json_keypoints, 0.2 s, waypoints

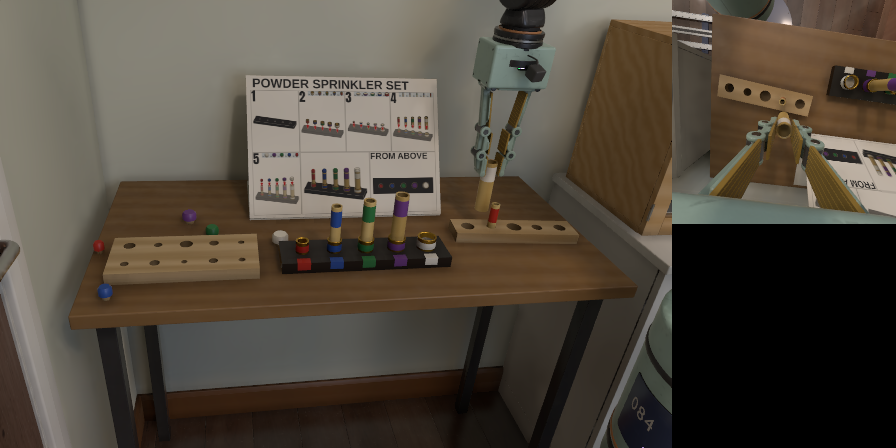R 251 -472 948, 0 0 -100, 100 0 0, 27. Base. Camera 766 509 1368, -18 -86 -48, -98 17 6
{"arm": {"points": [251.2, -471.1, 1068.3, 228.0, -471.6, 948.2, 274.9, -471.6, 948.4]}, "base": [0.0, 0.0, 0.000]}

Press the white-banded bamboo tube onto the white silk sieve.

{"arm": {"points": [279.3, -452.2, 1084.3, 269.3, -452.1, 964.3, 289.8, -452.1, 964.3]}, "base": [-0.1, 0.0, 0.000]}
